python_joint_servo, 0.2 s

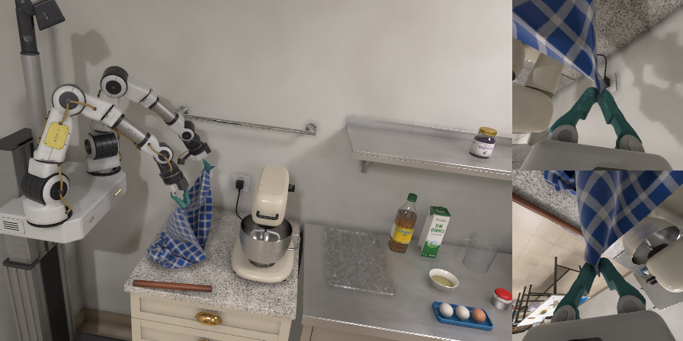R joints -72 16 -46 119 1 29 58, 442 -1 305, 41 1 -91, 44 87 21, 2. L joints -42 13 -60 127 -2 19 15, 444 323 305, 39 32 -86, -50 86 9, 2. Torso joints 850. Camera 766 -1158 1005, -7 90 -42, 99 12 10
right.servo_j([-1.263, 0.277, -0.805, 2.072, 0.013, 0.498, 1.017])
right.gripper.move(0.002)
left.servo_j([-0.728, 0.235, -1.048, 2.209, -0.028, 0.326, 0.266])
left.gripper.move(0.002)
torso.move(0.850)

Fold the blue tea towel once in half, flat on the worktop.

right.servo_j([-1.260, 0.283, -0.802, 2.070, 0.020, 0.496, 1.012])
right.gripper.move(0.000)
left.servo_j([-0.716, 0.241, -1.038, 2.207, -0.018, 0.323, 0.258])
left.gripper.move(0.000)
torso.move(0.874)
